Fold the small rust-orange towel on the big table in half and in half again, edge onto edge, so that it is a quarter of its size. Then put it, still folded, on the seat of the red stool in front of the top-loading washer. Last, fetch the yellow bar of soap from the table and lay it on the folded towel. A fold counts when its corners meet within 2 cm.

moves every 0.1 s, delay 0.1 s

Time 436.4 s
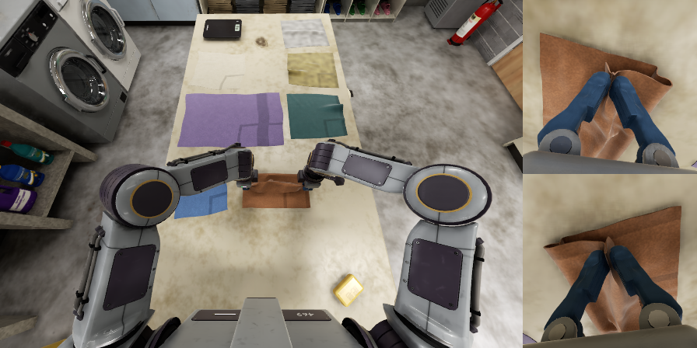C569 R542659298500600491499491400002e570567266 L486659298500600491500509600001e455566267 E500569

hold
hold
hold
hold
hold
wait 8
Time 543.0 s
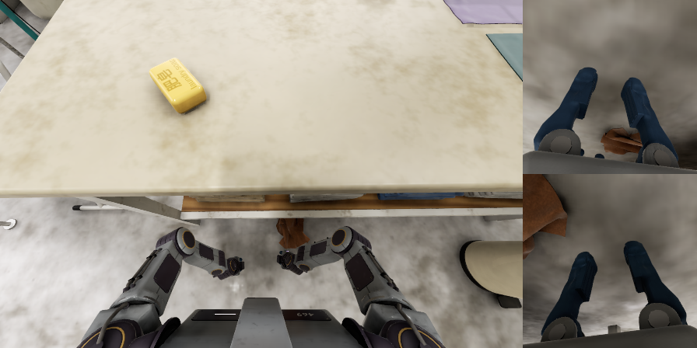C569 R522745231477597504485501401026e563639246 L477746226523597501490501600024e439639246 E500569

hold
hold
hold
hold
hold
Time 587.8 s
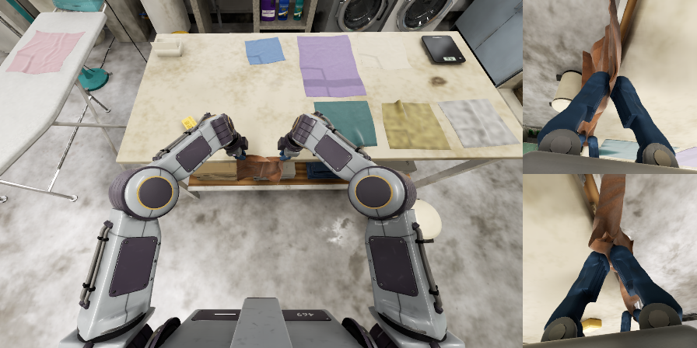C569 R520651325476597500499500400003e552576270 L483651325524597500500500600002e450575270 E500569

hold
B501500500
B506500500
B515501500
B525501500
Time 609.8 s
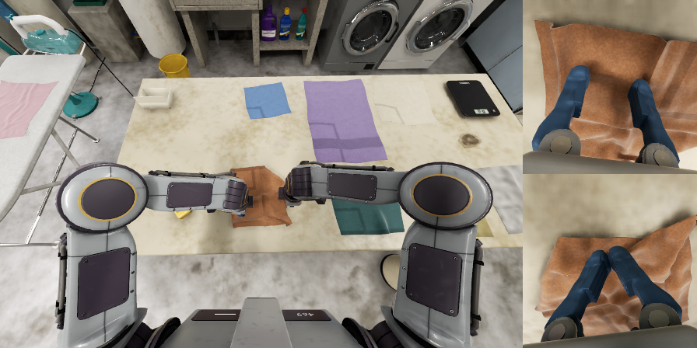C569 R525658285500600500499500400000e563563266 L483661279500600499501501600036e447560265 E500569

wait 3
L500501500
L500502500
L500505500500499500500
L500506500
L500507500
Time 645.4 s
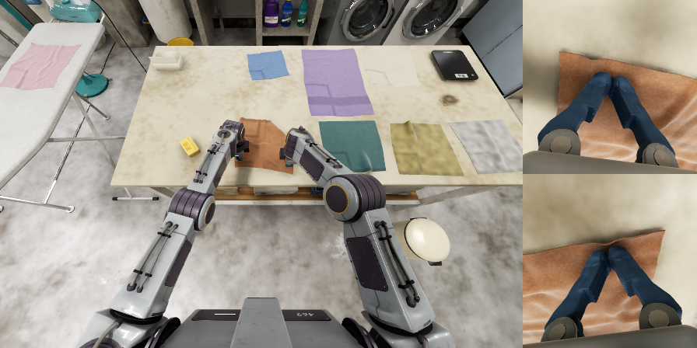C569 R528666325499600501501501400000e544583270 L478666332500600500499500600000e461601268 E500569

R499502487500497500500 L495502481
R499502486499497500500 L495502476
R499502484499497500500 L495502476
R500502485499497500500 L495502477
R500502485499497500500 L495502478
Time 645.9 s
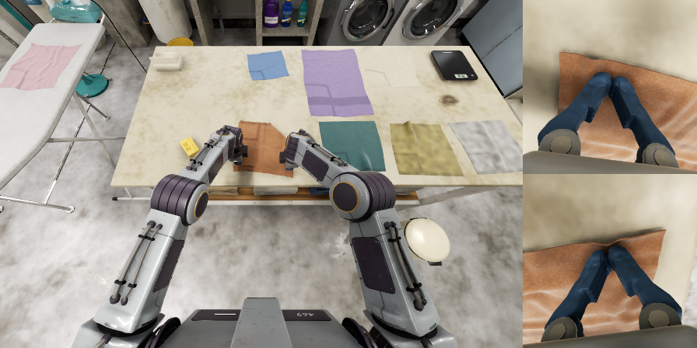C569 R528666320499600501505501400000e547579269 L476667326500600501499499600000e461582269 E500569

R499502485500496500500 L495502478499499500500
R499502485 L496502479
R499502485500497500500 L496502479
R499502485499497500500 L496502479
R499502485499497500500 L495502479
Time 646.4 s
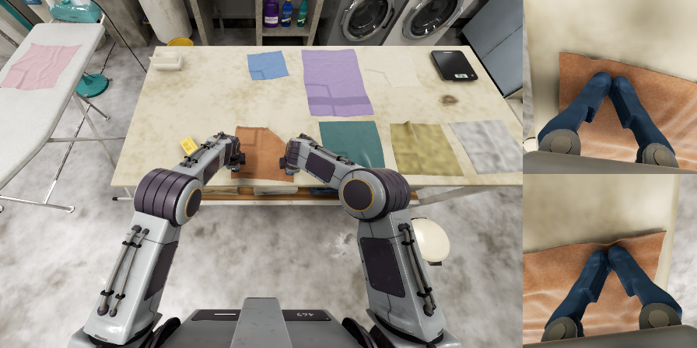C569 R528666315499600501509501400000e549574269 L474667318500600501498499600000e461573267 E500569

R499502485499497500500 L495502479
R500502486500497500500 L495502479
R500502486500497500500 L495502479
R500502486500497500500 L495502480
R500502489 L496502485
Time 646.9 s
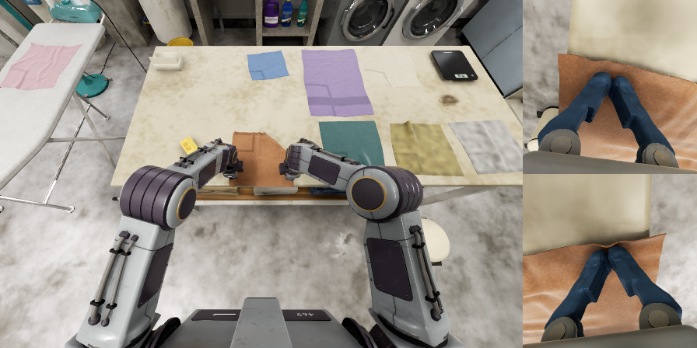C569 R527666309499600501514501401000e551571268 L472667310500600501499499600000e461567265 E500569

hold
R501502497499499499500
R501502498 L499502497
hold
hold
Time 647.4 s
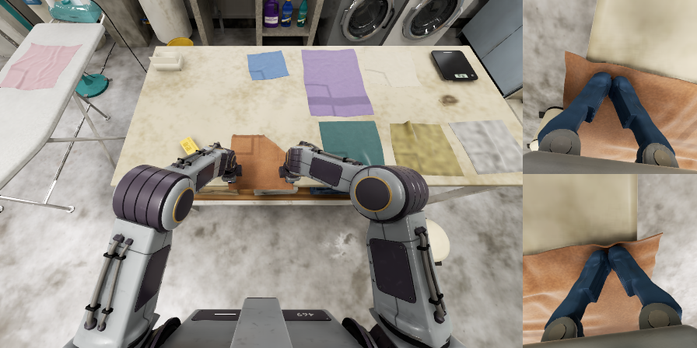C569 R527666308500600500516500401000e551570268 L472667308500600500498500600000e461566265 E500569

R501502498500500500500
hold
hold
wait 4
R501493498500500500514
R501484497500501500516
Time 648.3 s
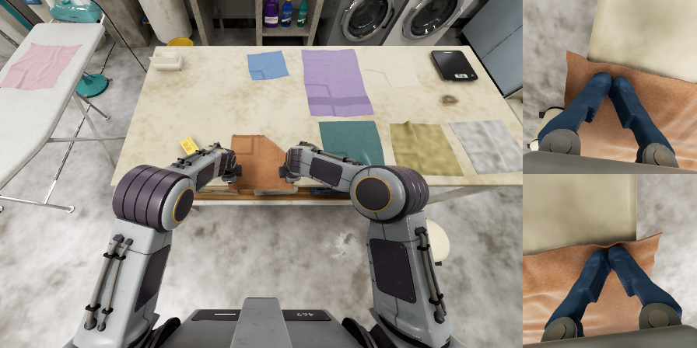C569 R527666308499600500516501401000e551570268 L472667308500600500498500600000e461566265 E500569

R501474494504502500500
R501470490507504500525e515471489
R501474485513506500500e520470487
R501479481516508501517
R500484479518508501500
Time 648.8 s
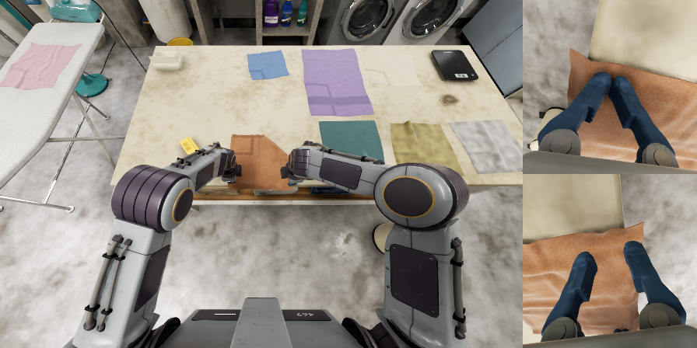C569 R528655304500599513509513401034e557559264 L472666308500600500498500600000e461566265 E500569

R500487480517507502507
R501491483515506501500
R501493486512505501500
R500496491508504500500
R500498495
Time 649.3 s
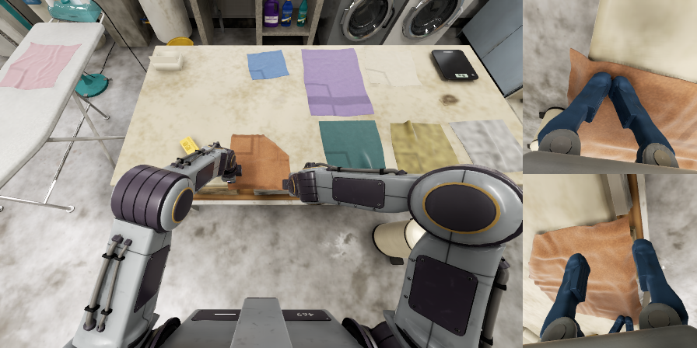C569 R528651297500594533500533406041e559552260 L472666308500600500498500600000e461566265 E500569

hold
hold
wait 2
L500502501 B499500500
L500502504 B496500500
L500502507 B493500500
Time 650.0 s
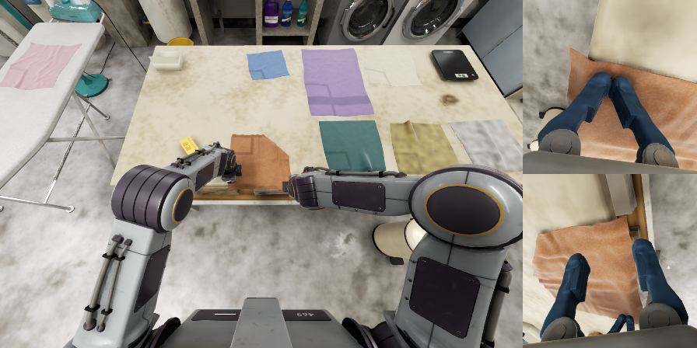C569 R528651297501594534500534406041e559552260 L472666308500600500498500600000e461566265 E500569

R500500499 L500502509500499500500 B491500500
L500502512 B489500500
L500502515 B487500500
L500502517 B485500500
L500502518 B484500500
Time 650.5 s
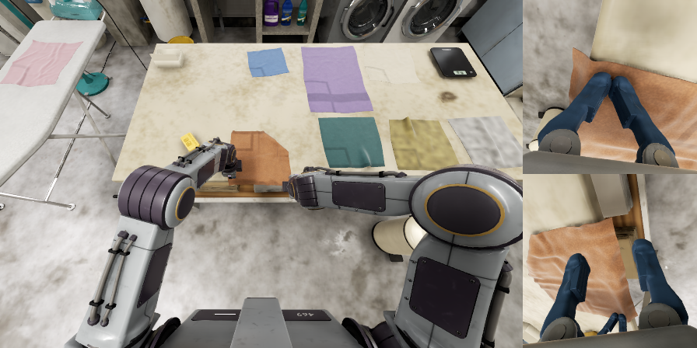C569 R528651297501594534500534406041e559552261 L472666314500600500498500600000e460570267 E500569

L500502519 B484500500
L500502519 B485500500
L500502519 B485500500
L500502518 B486500500
L500502516 B487500500
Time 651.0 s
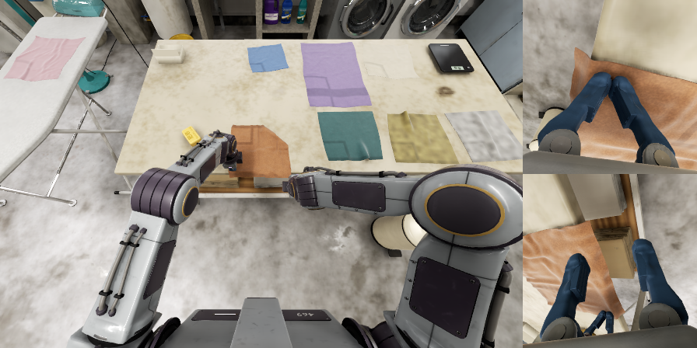C569 R528651297501594534500534406041e559552260 L472666322500600500498500600000e460577268 E500569

L500502514 B490500500
L500502511 B492500500
L500502509 B495500500
hold
hold
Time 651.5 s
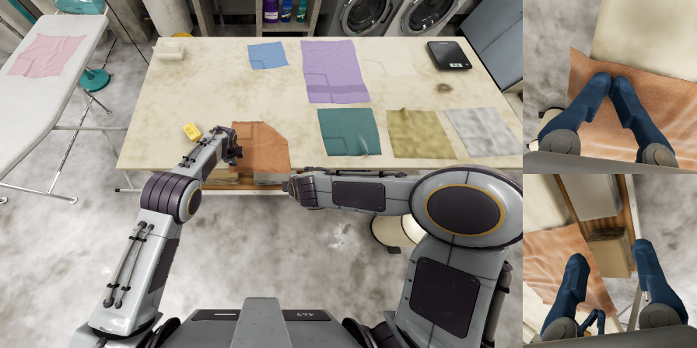C569 R528651297501594534500534406041e559552260 L472666326500600500498500600000e459582269 E500569

hold
hold
hold
L500500500
Re511508504
Re523519509
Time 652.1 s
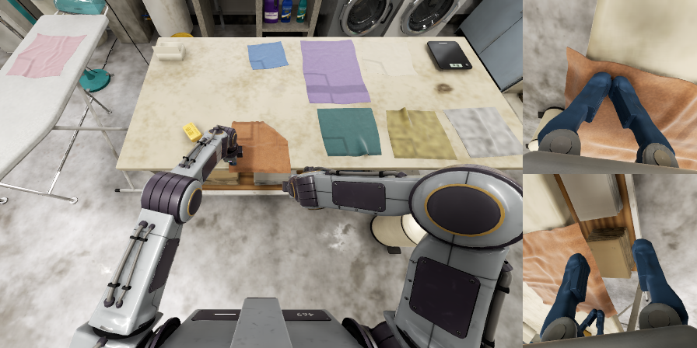C569 R528651297501594534500534406041e560553260 L472666326500600500498500600000e459582269 E500569

Re532530512
R500500500e533537513
Re529542512
Re526544510
Re522545508
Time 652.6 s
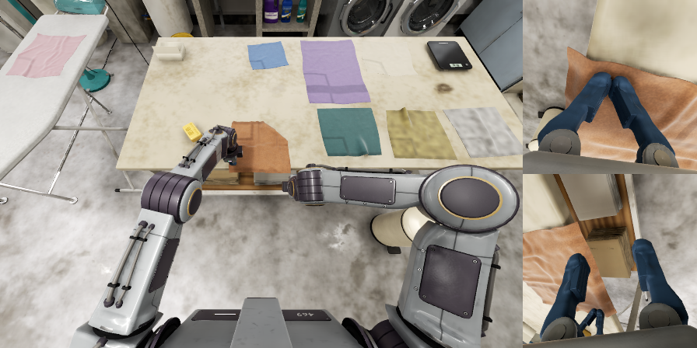C569 R528651297500594534500534406041e572567265 L472666326500600500498500600000e459582269 E500569

R501502501503500500500e516536505
R500504503508500500500e506520503
R499507505514500500500e499507502
R498509506518500500500e494505503
R498510507522500500500
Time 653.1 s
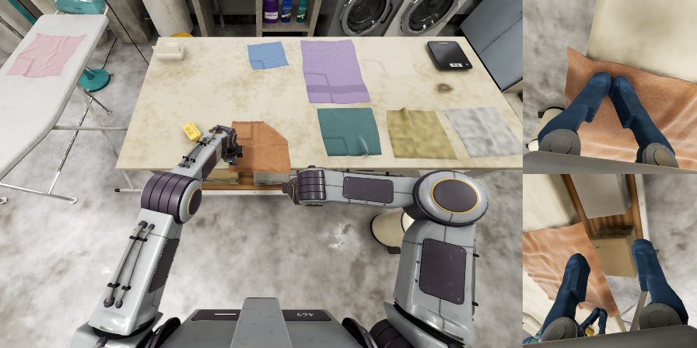C569 R528653298501589545500545411041e575575267 L472666326500600500498500600000e459582269 E500569

R498510507523500500500
R498511507524500500500
R497510507525500500500
R498511508525499500500e479523507
R498511508525499500500e477529506
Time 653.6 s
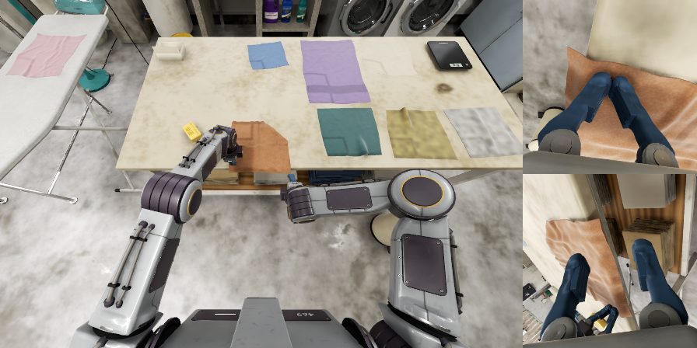C569 R527657301501569572500572431041e568581269 L472666326500600500498500600000e459582269 E500569

R498513510525499500500e479537504
R497515512525500501500e482543502
R497516513524500501500e485542499
R499516513523500500500e487538497
R500515512520500500500e485528497
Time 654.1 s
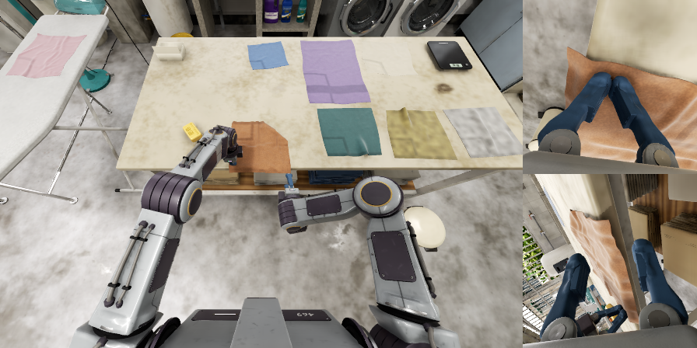C569 R526663306500542591500591458041e561597270 L472666326500600500498500600000e459582269 E500569

R500513510517500500500
R500509507512500500500
R500505504507500500500
hold
hold
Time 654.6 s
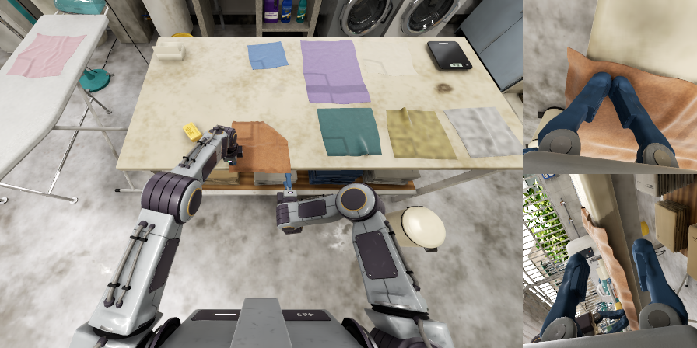C569 R526666309500526597500597474041e557603269 L472666326500600500498500600000e459582269 E500569

hold
R500501506500499500489
R500501512
R500501519
R500500521
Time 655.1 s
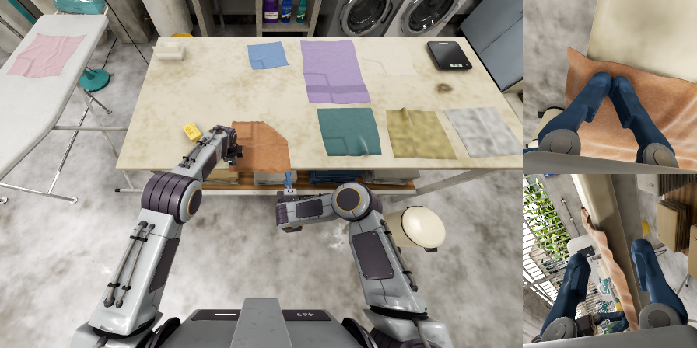C569 R526667312499526597500597474033e552599270 L472666326500600500498500600000e459582269 E500569

R500500520
R500500517500500499500
R500500512
hold
hold
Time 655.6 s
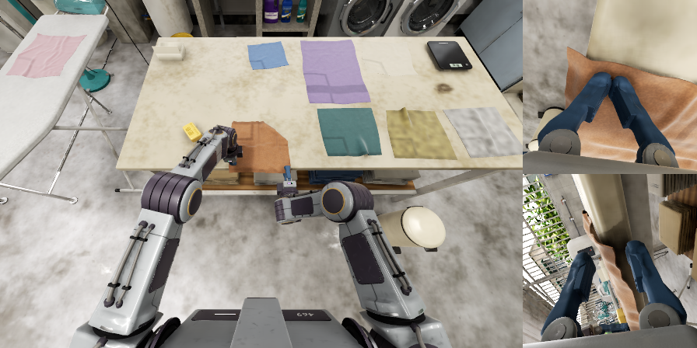C569 R526667319499526597501597474030e545595270 L472666326500600500498500600000e459582269 E500569

R500500500500500500470
hold
hold
hold
hold
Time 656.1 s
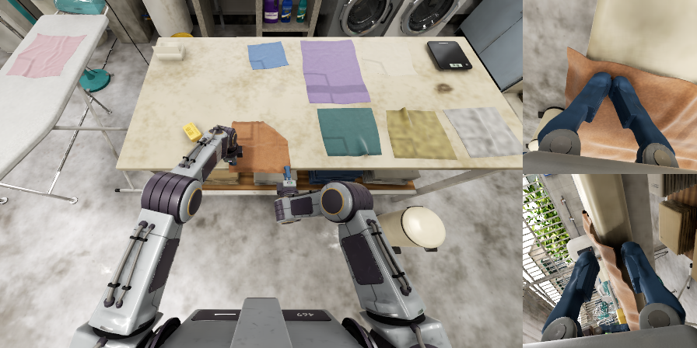C569 R526667319499526597501597474013e545595270 L472666326500600500498500600000e459582269 E500569

hold
hold
hold
hold
hold
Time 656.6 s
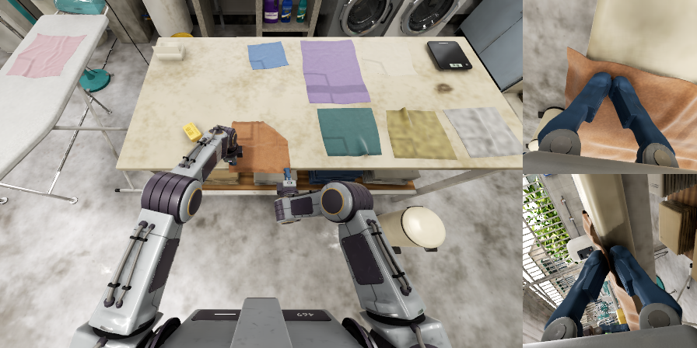C569 R526667319499526597501597474001e545595270 L472666326500600500498500600000e459582269 E500569

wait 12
L500500499
L500500497
L500500495
hold
L500499497
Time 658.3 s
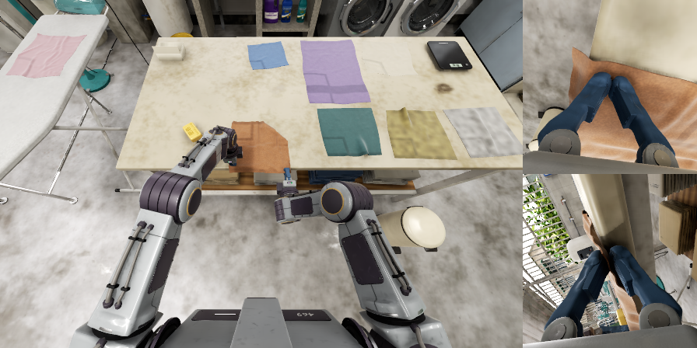C569 R526667319499526597501597474001e545595270 L472666325500600500498500600000e459581269 E500569

L500493499
L500485499500501500514
L500476497502502500507
L500472493506502500516
L499474486511501500500
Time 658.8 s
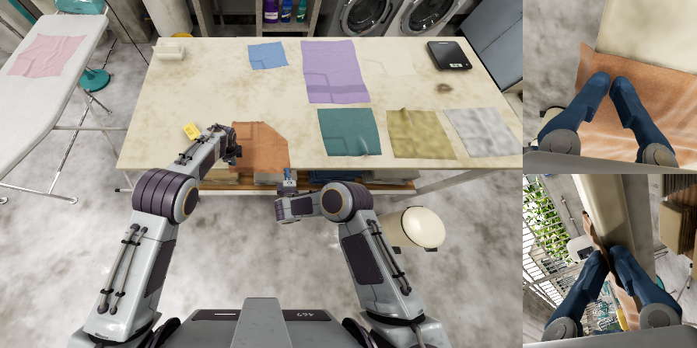C569 R526667319499526597501597474001e545595270 L472660324500600503499497600005e459573268 E500569

L499480479516501500522
L498485474519500500500e504451478
L498488473520500501526e500458479
L498490474518500501500e495466482
L498491477517501501515e494474485
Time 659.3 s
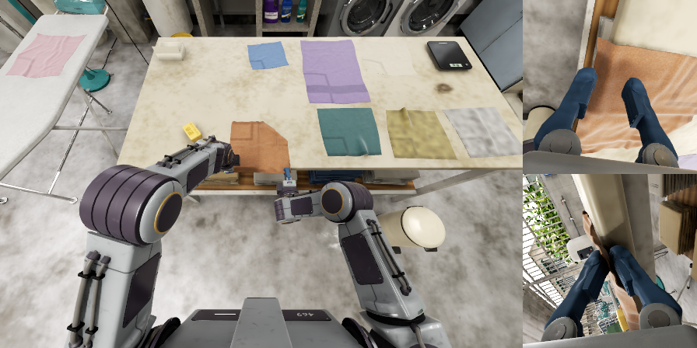C569 R526667319499526597501597474001e545595270 L471653315500596528499472596033e461554259 E500569

L499493480514501500500e495481489
L499494484512500500500e496487491
L500496490e498492495
Le499497497
hold
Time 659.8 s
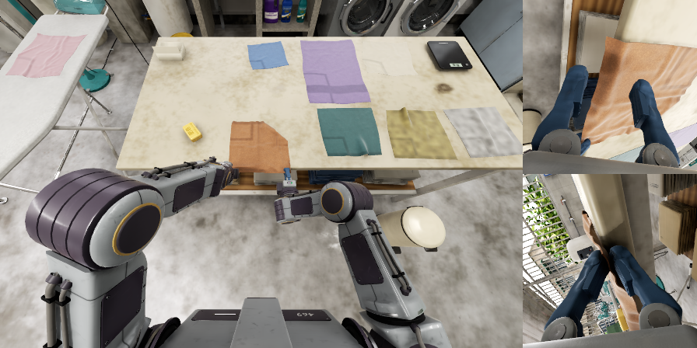C569 R526667319499526597501597474001e545595270 L471651309500591542500458591040e459549256 E500569

hold
hold
hold
Le490501504
Le474504510
Le459509515
